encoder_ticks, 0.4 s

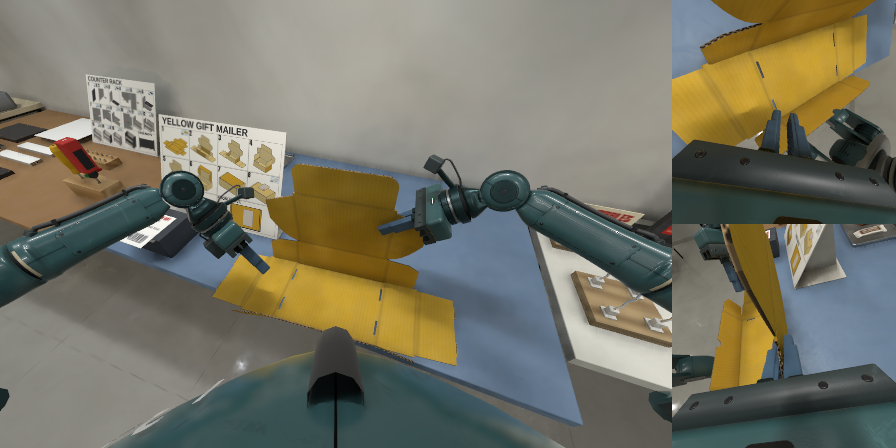R joints 50 55 -54 112 98 -53 -34, 458 -103 184, 20 77 -60, 97 -26 -2, 3. L joints 55 53 -62 103 100 -79 -5, 413 159 113, -17 -51 -84, -70 -54 47, 11. Torso joints 389. Base. Head 0 45. Camera 111 0 540, 71 0 -71, 0 -100 0
2614,2671,1434,3318,3158,1448,1664,3,2678,2646,1338,3220,3181,1151,1991,11,389,0,0,2048,2047,2559

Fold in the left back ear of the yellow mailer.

2617,2670,1432,3317,3155,1442,1664,0,2653,2621,1390,3007,3275,1197,2124,7,389,0,0,2048,2046,2559
